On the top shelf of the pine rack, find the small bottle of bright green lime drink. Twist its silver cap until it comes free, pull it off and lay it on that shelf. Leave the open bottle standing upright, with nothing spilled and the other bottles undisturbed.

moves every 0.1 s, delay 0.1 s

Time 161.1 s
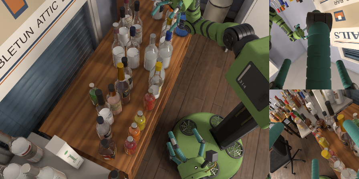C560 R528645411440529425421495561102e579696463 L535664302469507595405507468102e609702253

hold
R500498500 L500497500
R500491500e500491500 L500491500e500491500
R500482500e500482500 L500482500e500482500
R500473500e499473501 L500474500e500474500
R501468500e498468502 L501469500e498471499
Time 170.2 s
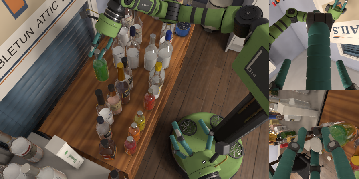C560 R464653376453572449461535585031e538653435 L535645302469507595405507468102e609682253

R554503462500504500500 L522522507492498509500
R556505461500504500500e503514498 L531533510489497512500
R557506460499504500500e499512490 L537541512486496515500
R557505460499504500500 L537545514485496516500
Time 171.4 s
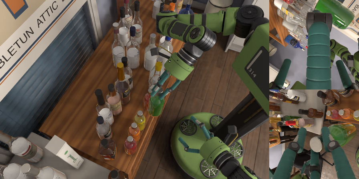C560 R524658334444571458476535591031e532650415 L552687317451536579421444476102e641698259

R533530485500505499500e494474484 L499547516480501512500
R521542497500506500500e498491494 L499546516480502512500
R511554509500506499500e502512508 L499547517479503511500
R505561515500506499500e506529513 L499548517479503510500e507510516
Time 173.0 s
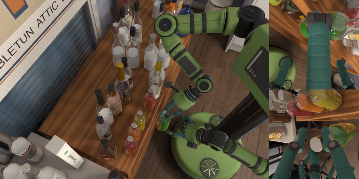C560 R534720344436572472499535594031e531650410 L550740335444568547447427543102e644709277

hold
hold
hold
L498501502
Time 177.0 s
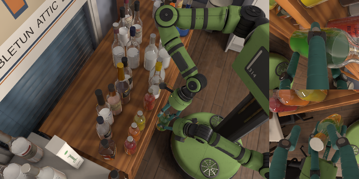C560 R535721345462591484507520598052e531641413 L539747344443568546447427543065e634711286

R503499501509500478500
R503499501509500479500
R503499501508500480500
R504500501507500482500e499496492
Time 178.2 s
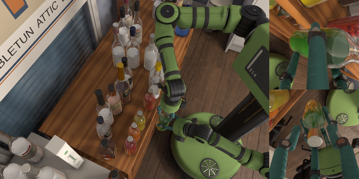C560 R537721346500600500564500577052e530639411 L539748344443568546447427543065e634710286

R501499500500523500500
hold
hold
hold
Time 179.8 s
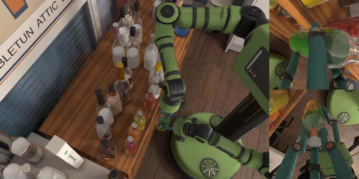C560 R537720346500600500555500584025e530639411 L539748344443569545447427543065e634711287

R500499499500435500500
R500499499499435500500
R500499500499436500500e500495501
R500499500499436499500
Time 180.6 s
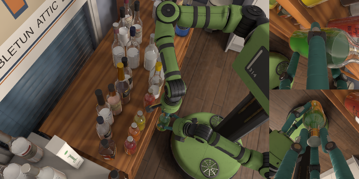C560 R537720345499600501411499547025e530636409 L539747344444569545446428544065e633710286

R501499500500436499500
R501499500500436499500e500497500
R501498500500435499500
R501499500500436499500
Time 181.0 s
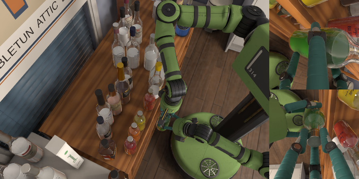C560 R537720345499600501404499471025e530635409 L539747344444569546446428543065e633710287

R501499500500436498500
R501499500500436498500e500495501
R500499500500436498500 Le502503499
R500499500500435499500
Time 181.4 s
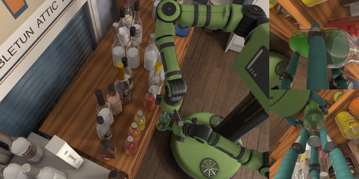C560 R537720345499600500452499412024e530633408 L539747344444569546446428543065e633710286

R501499500500435499500
R501498500500436499500
R501499500501436499500e500496498
R500499500501436499500
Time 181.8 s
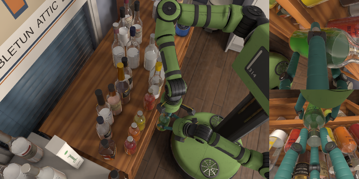C560 R537720345499600500518500402024e530633409 L539747344444569546446427543065e634711286

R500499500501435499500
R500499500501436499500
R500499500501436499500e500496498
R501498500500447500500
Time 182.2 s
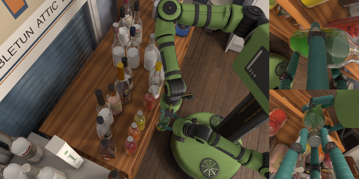C560 R537719345500600500582500442024e530632408 L539748344444569546447427543065e634711286

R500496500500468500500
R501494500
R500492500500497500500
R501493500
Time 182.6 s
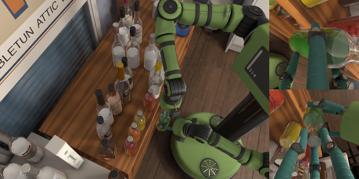C560 R537718345500600500597500476025e530631408 L539748344443569546447427543065e634711286

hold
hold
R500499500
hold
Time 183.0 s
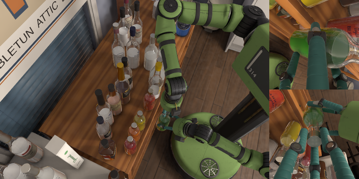C560 R537717345500600500597500477026e531630408 L539748344443569546447427543065e634711286

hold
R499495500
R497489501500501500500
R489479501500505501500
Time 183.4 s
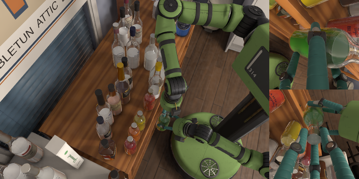C560 R537716345500600500597500477026e531630409 L539748344443569546447427543065e634711286

R479471503500509501500
R467463504500515502500
R458459506500518502500
R452457506501521502500
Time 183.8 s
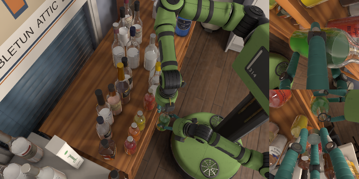C560 R528705346499600500594501465025e531626412 L539747344443569546447427543065e634711286

R450456506501522502500
R449456506501523502500e504481496
R450458507502523502500
R454465509502523502500
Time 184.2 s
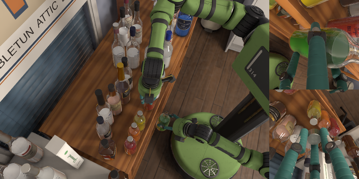C560 R508688349497600502579504438025e533618412 L539748344443569546447427543065e634711286

R460476512502522502500
R471497519502522502500
R482519525503523501500
R492538531503523500500
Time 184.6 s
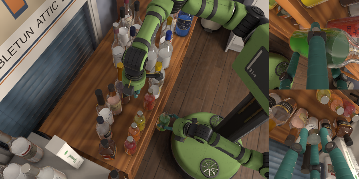C560 R497685354496600505559507419025e533618411 L539748344443569546447427543065e634711286

R498549534503523500500
R501555532503521500500
R503557528502518500500e498522512
R503559520501513499500e497524504
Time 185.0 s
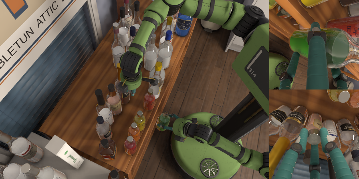C560 R496701364499600509538509408025e532623415 L539748344443569546447427543065e634711286

R502559512501508500500
R501560506
R500561502
R500561501
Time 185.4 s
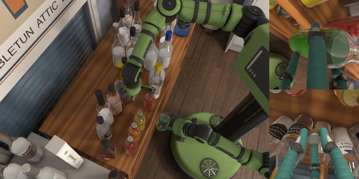C560 R496724368500599511529511405025e531636414 L539748344443569546447427543065e634711286

R500561500
R501561500
R501560499499500500500
R501554499
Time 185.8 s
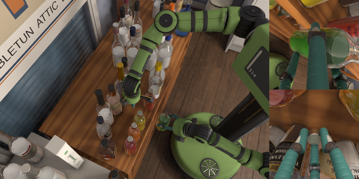C560 R497743368500599511529511405025e531646410 L539748344443569546447427543065e634711286

R500546500
R500535500
R500526500
R500517499
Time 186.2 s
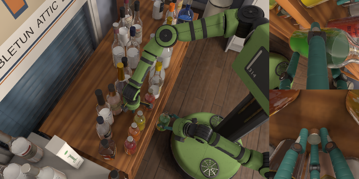C560 R497759369501599511529510405025e533658404 L539748344444569546447427543065e634711286

R501510500500500501514
R500505500500500501511
hold
R500501500
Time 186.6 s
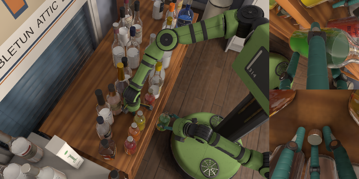C560 R497763368500599510529510405036e534662402 L539747344443569546447427543065e634711286

hold
hold
R500496500
R500490500
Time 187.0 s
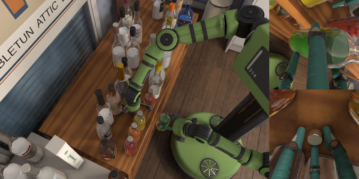C560 R497763368500599510529510405036e534662402 L539748344443569546447427543065e634711286

R500477500
R500465501e493471513
R500451501e492462516
R501442500
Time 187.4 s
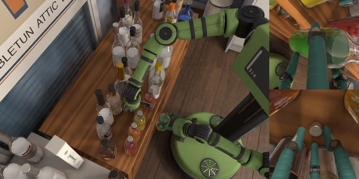C560 R496754368499599510529510405036e532657405 L539748344444569546447427543065e634711286

R500436500
R500433500
R500432500
R501432500
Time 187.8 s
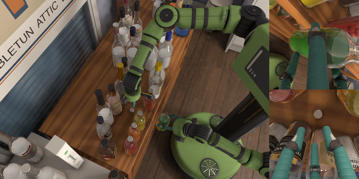C560 R496732368499599510529510405036e531642412 L539748344444569546447427543065e634711286

R502437500501502499500
R503443499501505500505e504468507
R505456498502509502500
R506468498504514503500
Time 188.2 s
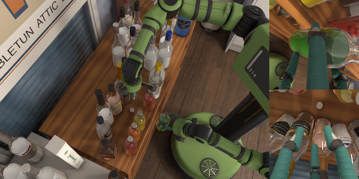C560 R497709368499599511524511404041e532627417 L539748344444569546447427543065e634711286

R508479497504518505500
R509485496504520506500
R510489495504521508500
R510490495503522508500
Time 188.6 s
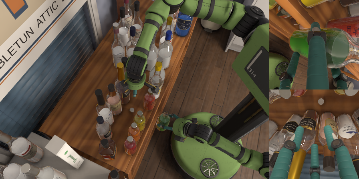C560 R500703367495599515504516401041e533623417 L539748344443569546447427543065e634711286

R509490496502522509500
R509490496501521510505
R510490496501521510500
R510489495500521511503
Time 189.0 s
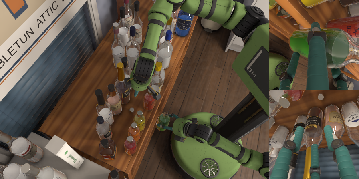C560 R503700366489597520477517404045e533619415 L539748344443569546447427543065e634711286

R509490495499520511500e503487496
R509490495497520512500e504486497
R509490496496520512500
R509490496495520512503
